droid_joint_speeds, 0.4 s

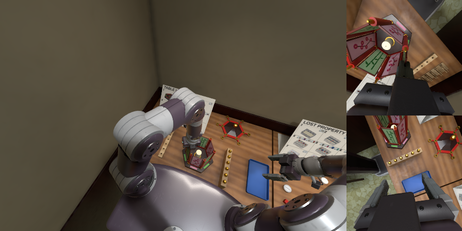R joints 39 9 61 79 30 47 -141, 358 -322 1132, 9 40 -91, 98 -21 0, 92. L joints -24 23 62 84 -28 9 -98, 357 71 1012, 7 4 -100, -51 86 0, 3. Torso joints 947. Base. Camera 9 27 1813, 53 23 -81, 39 -92 0

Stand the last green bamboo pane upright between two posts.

[0.00, 0.00, 0.00, 0.00, 0.00, 0.00, 0.00, 0.02, -0.02, 0.09, 0.05, -0.12, -0.03, -0.01, 0.06, 0.94, 0.000, 0.000, 0.000, 0.000]
